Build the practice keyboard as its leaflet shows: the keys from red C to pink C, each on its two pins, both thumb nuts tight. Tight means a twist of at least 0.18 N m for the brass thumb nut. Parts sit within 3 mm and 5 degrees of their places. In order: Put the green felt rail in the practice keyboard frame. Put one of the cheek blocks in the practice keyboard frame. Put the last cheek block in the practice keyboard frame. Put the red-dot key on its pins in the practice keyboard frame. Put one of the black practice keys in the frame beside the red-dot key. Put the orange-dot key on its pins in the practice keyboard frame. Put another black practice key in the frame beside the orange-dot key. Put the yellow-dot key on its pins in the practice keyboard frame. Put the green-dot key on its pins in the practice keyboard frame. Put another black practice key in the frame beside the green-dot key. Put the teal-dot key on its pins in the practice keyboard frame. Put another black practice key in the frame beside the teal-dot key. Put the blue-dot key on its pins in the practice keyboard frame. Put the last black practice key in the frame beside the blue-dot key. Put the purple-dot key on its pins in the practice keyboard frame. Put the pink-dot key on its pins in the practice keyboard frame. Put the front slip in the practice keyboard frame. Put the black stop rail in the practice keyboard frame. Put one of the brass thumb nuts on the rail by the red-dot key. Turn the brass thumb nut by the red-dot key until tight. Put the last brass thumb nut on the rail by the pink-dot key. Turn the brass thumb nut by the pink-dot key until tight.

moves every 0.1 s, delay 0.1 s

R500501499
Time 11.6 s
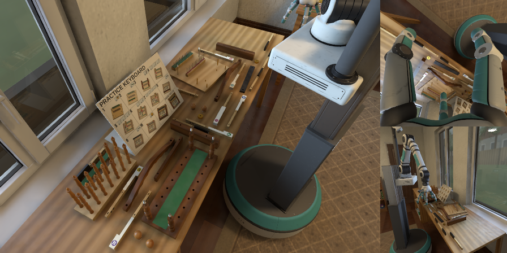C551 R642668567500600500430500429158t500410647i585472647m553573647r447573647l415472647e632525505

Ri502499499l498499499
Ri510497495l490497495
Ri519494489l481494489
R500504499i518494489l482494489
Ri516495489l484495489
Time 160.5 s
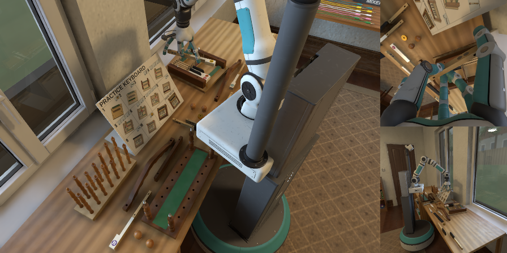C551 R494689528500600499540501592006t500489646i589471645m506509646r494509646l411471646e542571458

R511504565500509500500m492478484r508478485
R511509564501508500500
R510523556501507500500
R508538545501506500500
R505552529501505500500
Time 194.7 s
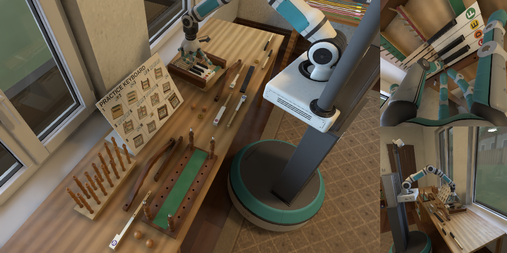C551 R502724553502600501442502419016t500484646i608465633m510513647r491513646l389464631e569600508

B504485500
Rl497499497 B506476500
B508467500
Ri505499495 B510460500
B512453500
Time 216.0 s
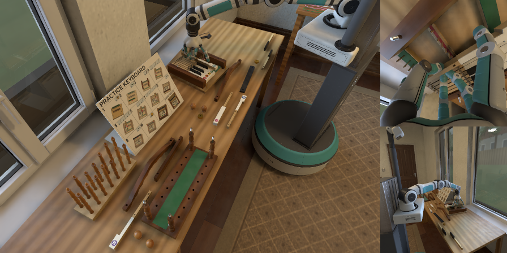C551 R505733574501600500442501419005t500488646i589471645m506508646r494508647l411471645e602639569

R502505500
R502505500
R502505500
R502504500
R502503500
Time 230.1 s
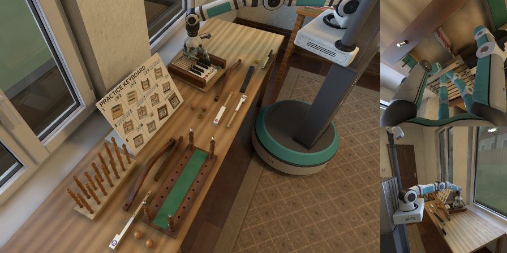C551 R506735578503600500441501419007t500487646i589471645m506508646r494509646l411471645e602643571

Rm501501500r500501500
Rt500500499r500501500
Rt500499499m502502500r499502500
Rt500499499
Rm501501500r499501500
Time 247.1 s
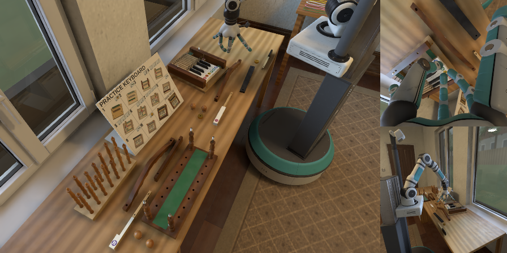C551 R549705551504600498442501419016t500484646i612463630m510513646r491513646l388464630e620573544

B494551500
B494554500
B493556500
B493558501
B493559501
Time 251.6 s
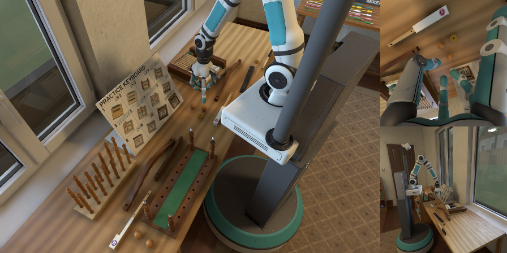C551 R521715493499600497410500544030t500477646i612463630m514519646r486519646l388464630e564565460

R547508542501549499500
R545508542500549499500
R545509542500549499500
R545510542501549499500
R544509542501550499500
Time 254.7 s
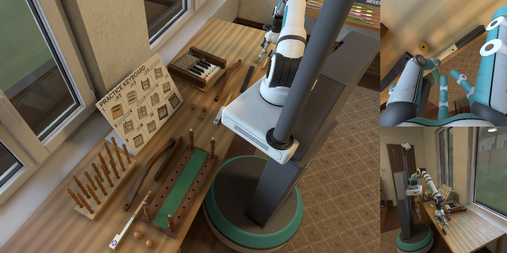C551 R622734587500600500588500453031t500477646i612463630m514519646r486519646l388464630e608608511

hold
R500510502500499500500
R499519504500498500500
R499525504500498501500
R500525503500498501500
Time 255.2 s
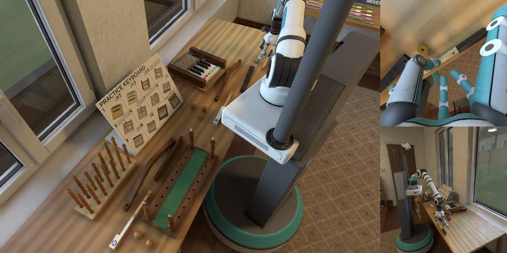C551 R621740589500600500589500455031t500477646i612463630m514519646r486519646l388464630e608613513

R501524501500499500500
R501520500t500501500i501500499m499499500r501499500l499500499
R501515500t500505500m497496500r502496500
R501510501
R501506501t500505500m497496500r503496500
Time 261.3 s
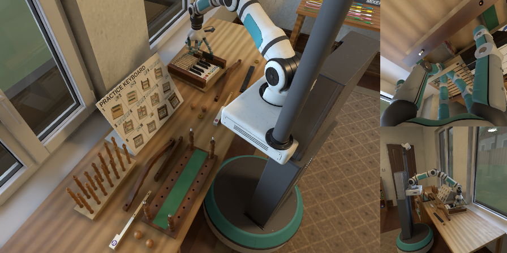C551 R510729584501600500441501419006t500489646i589471645m506509646r494509646l400467640e553614507

R501500500500500500500
hold
Rt501526481m491477483r508478484
R502501499
hold
hold
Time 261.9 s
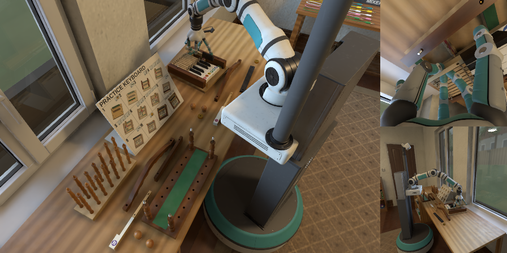C551 R510729583502600500441501419006t500489646i589471645m507509646r494509646l400467640e552614507

R501502500
R501504500
R502505499
R502505499
R501505500
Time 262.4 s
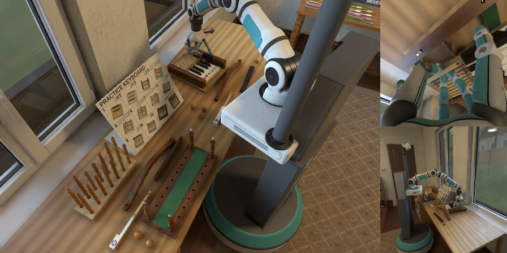C551 R510730583502600500441501419006t500489646i589471645m507509646r494509646l400467640e552614507

R501506500
R501506499
R502506499t501526481r507478485
R502505500
R501505500
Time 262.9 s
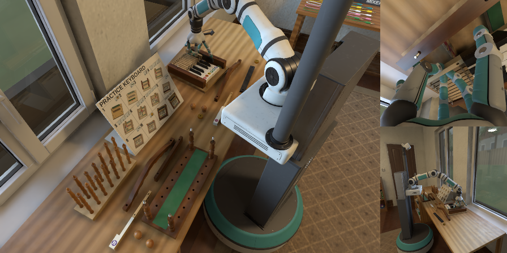C551 R510733583502600499441501419006t500489646i589471645m507509646r494509646l400467640e552616507

R501505500
R501505500
R501506500
R501505500
R501500500
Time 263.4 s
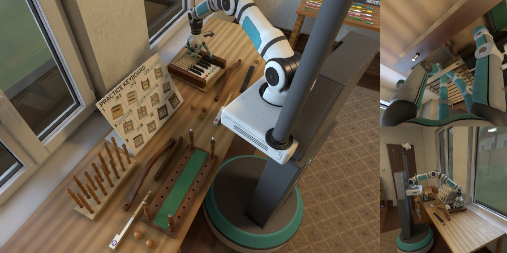C551 R510735584502600500441501419006t500489646i589471645m507509646r494509646l400467640e552618508

R502500499t501526480m492478484r506478485
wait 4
Rt501525482m491479485r507480486
Rt500513492m496489494r503490494
Rt500499500m500499500r500499500
Rm501500500r499500500
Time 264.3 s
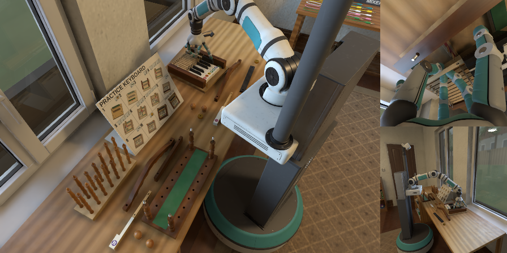C551 R510735583502600500441501419007t500488646i589471645m507509646r494509646l400467640e552618508

Rm501501500r499501500
Rt500500499
Rt500500499m501501499r499501499
Rt500499499m501501499r499501499
Rm501501499
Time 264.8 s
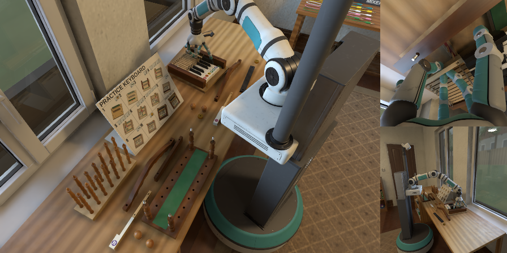C551 R510735583502600499441501419011t500486646i589471645m508511646r492511646l400467640e552618508

Rm501501500
Ri507498496l496499497
Rt500499501i513496492m501501501r499501501l493498494
Rt500498501i518494488m501502501r498502501l493498494
R501494500t500495501i515495490m503505501r496505501l491497493
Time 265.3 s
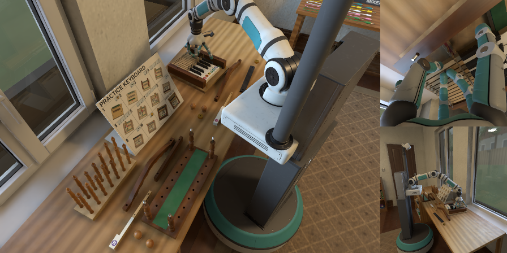C551 R510735583502600500441501419014t500485646i597468641m509512646r492512646l397466637e552618508

R501484500t500495500i510497492l492498494
R501470497i506498495
R501459491500499500500l498499498
R500455478500497500500i503499497
R498458463499495500500l498499498
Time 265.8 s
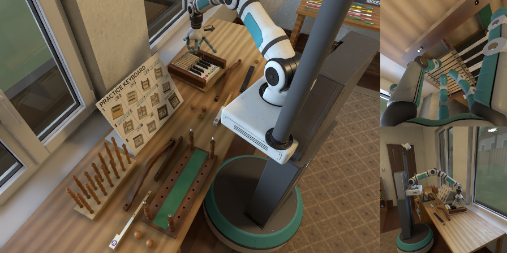C551 R510721581502600500442501419025t500479646i612464630m512517647r488516646l389464631e554604502

R496468448499494500500
R496482439499493500500
R496492434499492500500l499500499
R495496433498491500500
R495497433498490501500
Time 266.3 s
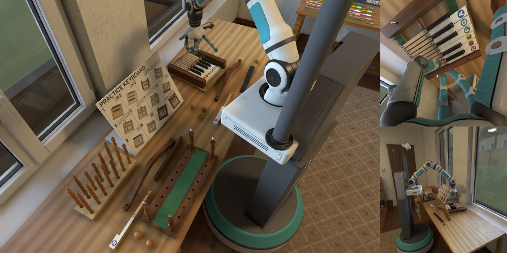C551 R507709554502600500451501413025t500479646i612463629m512517647r488516646l387463629e555584487

R495498433499489501500
R496498432499488500500
R495498432498488500500
R494499433498487500500
R494499434498487500500
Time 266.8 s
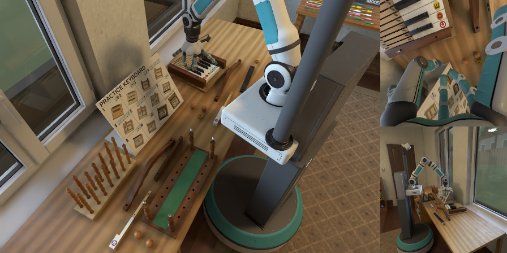C551 R504707517501600499470500404025t500479646i613463629m512517647r488516646l387463629e556571468

R493498434498486501500
R491496434498486501500
R490496434498486500500
R488497435498485500500
R486498435498485501500
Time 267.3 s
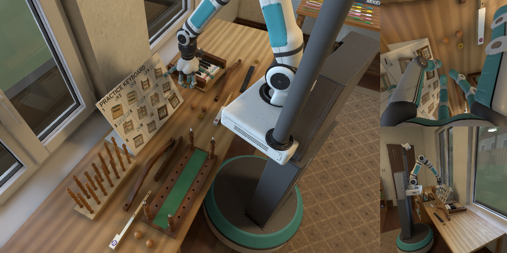C551 R498705478502600498499498400025t500479646i613463629m512517647r488516646l387463629e559564448

R485498434498485501500
R484498434497485500500
R482497435497484500500
R480497436498484500500
R479498435498485500500
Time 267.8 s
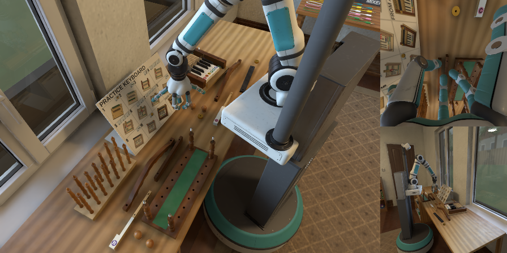C551 R489704443503600496527496404025t500479646i613463629m512517647r488516646l387463629e557563436

R478498435498485500500
R477498436498485500500
R476497437498485500500
R474497438498486500500
R473497438498486500500
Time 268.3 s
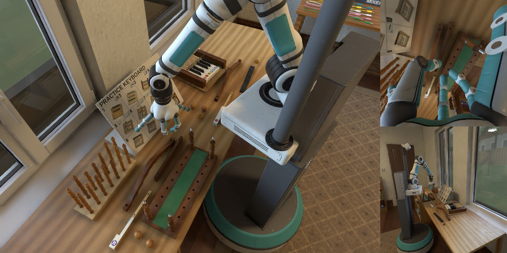C551 R476702408505600496553494415025t500479646i613463629m512517647r488516646l387463629e548568424

R472498438498486500500
R472498439498487500500
R472498439498488500500
R472497438498488500500
R471497438498488500500
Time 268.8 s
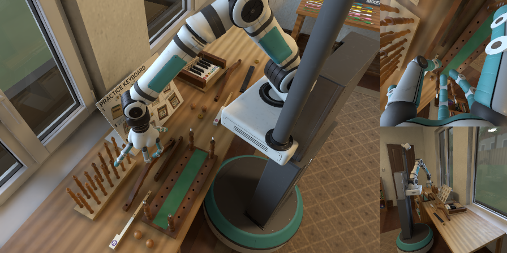C551 R461701375507600495572492431025t500479646i613463629m512517647r488516646l387463629e536579410

R471498439499489500500
R473499440499490500500
R476504446499492500500
R480512455499494500500
R483518462499495500500
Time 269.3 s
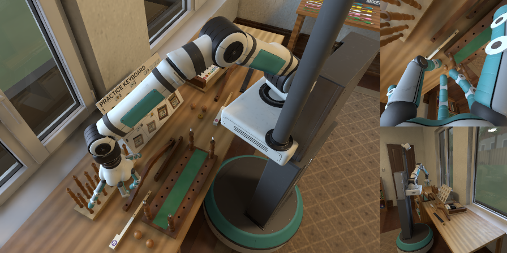C551 R445701344509600496583490445025t500479646i613463629m512517647r488516646l387463629e524600394

R488533470499495500500
R494550478499495501500
R498556489499496501500
R501551497
R503540502
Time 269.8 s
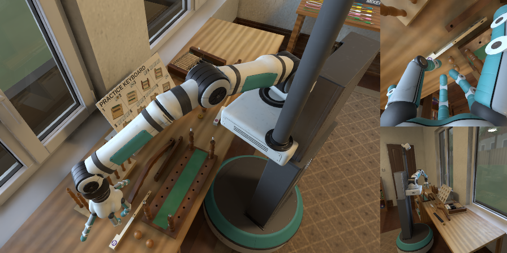C551 R439723331510599497588489453025t500479646i613463629m512517647r488516646l387463629e517625386

R504529503
R504515502
R504505502
hold
hold
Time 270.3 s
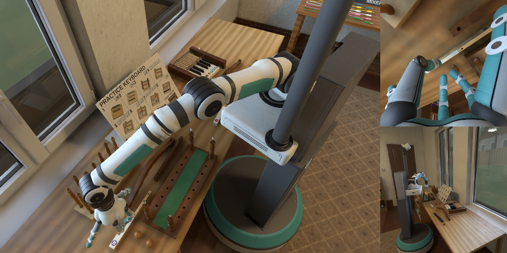C551 R439734331510599496587490453025t500479646i613463629m512517647r488516646l387463629e516630386

R506502501501499502500
R508505499502499505500
R508509498502499506500
R507512498502499505500
R506517499502499504500
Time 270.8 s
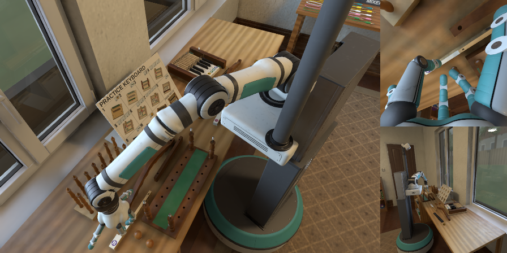C551 R441738330503600499589497454025t500479646i613463629m512517647r488516646l387463629e518628384

R506521499501499503500
R505522501
R504519501500500501500t500501500m499498500r501499500
R504514502t500505500m497496500r503497500
R504510503m497496500
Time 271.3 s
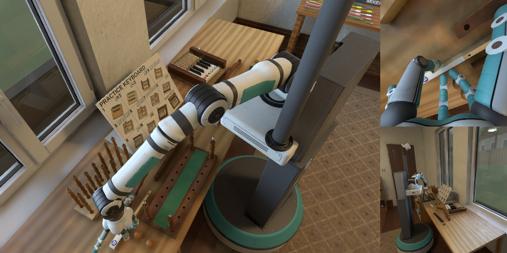C551 R441747329500600501589500455022t500481646i614462627m511515647r489516646l387463629e518634382

R504509504t500505500m497495500r503496500
Rt500505500m497495500r503496500
Rt500505500m497495499r503496500
Rt500505500m499498499r503496500
Rt500499500m500499499r502497500
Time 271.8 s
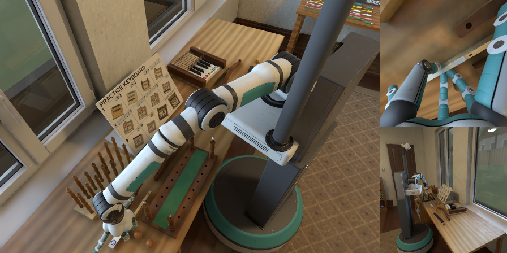C551 R441748329500600503589501455011t500487648i615462626m508511647r493511647l387463629e518637381

Rt500510494i496502504m493490494r505492495l502501502
Rt500521486i494502505m488483488r510485488l505502505
R504504505t500528479i494502506m484478482r514480482l506502505
R504495505i493502506m486480483l506502505
R504484504t500527480i493503506m486479483r513481484l506502505
R504468503i494502505l506502505
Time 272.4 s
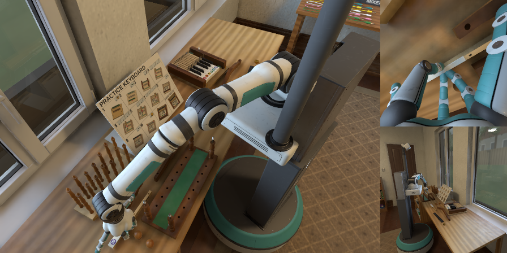C551 R441747329501600504589501455007t500488646i613463629m506510646r494509646l393465634e518636381

R503454502t500524483i494502505m488481485r511483486l506502505
R502444502499504500500t500522485i494502505m490483487r510485488l506502504
R503439505500509500500t500524483i494502504m488481486r511483486l503501502
R508440516500513500500t500522485i494502504m490482488r510484488
R513447529500517500500t500524483i494502504m488480486r511482486l503501502
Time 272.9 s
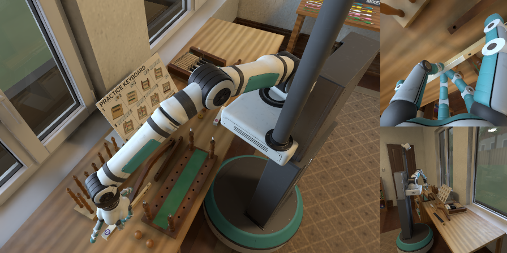C551 R442720331500600500585500447007t500488646i602467637m506510646r494509646l401468641e523609387

R517461543501520499500t500527480i495502503m487478483r513480484
R520475553501522499500i495502503
R523487559501524499500i495502503l501500500
R524493561501526499500
R524496561501529499500i496501502r512480484l501500500
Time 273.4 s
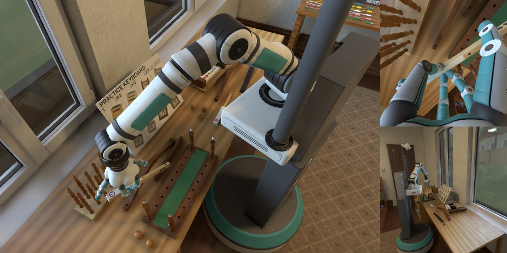C551 R451704357500600500557500418006t500488646i595469642m506509647r494509646l404469642e533584402

R524496561501531499500i496501502m488478483l503501501
R524496560501532498500l504501502
R524495560501533498500i497501502l504501502
R523495561501534499500l504501502
R523496562500536499500
